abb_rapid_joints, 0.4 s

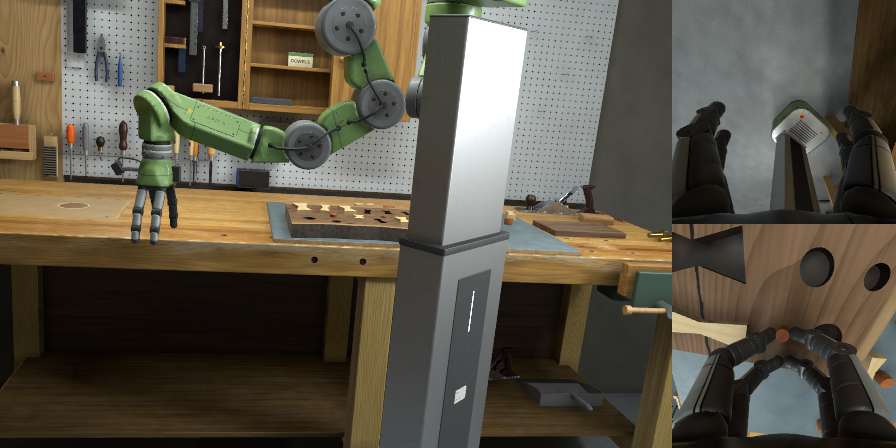R joints 73 -39 87 46 38 -115 -9, 182 -534 937, -1 -1 -100, 89 -45 0, 12, tips 18 -15 147, 18 13 147, -18 7 145, -18 -8 145. L joints 51 -29 74 63 52 -137 132, 310 480 983, -1 0 -100, 65 -76 0, 126, tips 18 74 147, 18 -74 147, -18 -74 147, -18 74 147. Torso joints 833. Base. Camera -830 1227 1315, 64 -74 -22, -74 -67 8
T_ROB_R: MoveAbsJ [73.0,-39.0,87.0,45.9,37.6,-114.7,-8.6], vmax, fine, tool0;
T_ROB_R: g_MoveTo 12.4;
T_ROB_R: Set_thumb [18.4,-15.1,146.8];
T_ROB_R: Set_index [18.4,13.3,146.7];
T_ROB_R: Set_middle [-18.4,6.5,145.2];
T_ROB_R: Set_ring [-18.4,-8.4,145.0];
T_ROB_L: MoveAbsJ [50.7,-29.1,73.7,62.7,51.7,-137.1,132.0], vmax, fine, tool0;
T_ROB_L: g_MoveTo 126.1;
T_ROB_L: Set_thumb [18.4,74.0,146.6];
T_ROB_L: Set_index [18.4,-74.1,146.5];
T_ROB_L: Set_middle [-18.4,-74.1,146.5];
T_ROB_L: Set_ring [-18.4,74.1,146.5];
Set_torso [833.5];
Set_base [0.0,0.0,0.0];

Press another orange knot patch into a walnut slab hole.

T_ROB_R: MoveAbsJ [73.0,-38.9,86.9,45.9,37.4,-114.5,-8.6], vmax, fine, tool0;
T_ROB_R: g_MoveTo 29.6;
T_ROB_R: Set_thumb [18.4,-23.8,146.5];
T_ROB_R: Set_index [18.4,23.6,146.3];
T_ROB_R: Set_middle [-18.4,18.9,146.1];
T_ROB_R: Set_ring [-18.4,-18.8,145.9];
T_ROB_L: MoveAbsJ [50.7,-29.1,73.7,62.7,51.8,-137.2,132.0], vmax, fine, tool0;
